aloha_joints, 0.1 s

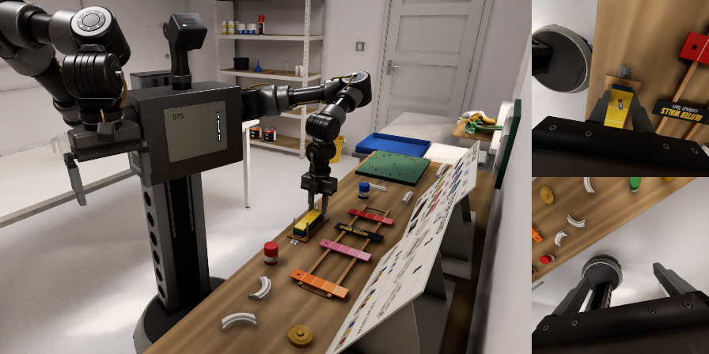R joints -25 147 35 103 -71 46 141, 472 -365 334, 0 0 -100, 0 -100 0, 110. L joints 106 41 -118 129 -69 -1 102, 414 275 43, 0 0 -100, 95 30 0, 35. Torso joints 657. Base. Camera 1125 -531 622, -71 58 -40, 63 77 0
[1.855, 0.711, -2.064, 2.248, -1.204, -0.017, 1.788, 0.32, -0.439, 2.558, 0.614, 1.794, -1.237, 0.808, 2.468, 1.00, 0.657, 0.000, 0.000, 0.000]

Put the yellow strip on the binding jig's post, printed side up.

[1.854, 0.711, -2.064, 2.247, -1.203, -0.018, 1.787, 0.44, -0.439, 2.558, 0.614, 1.794, -1.237, 0.808, 2.468, 1.00, 0.657, 0.000, 0.000, 0.000]
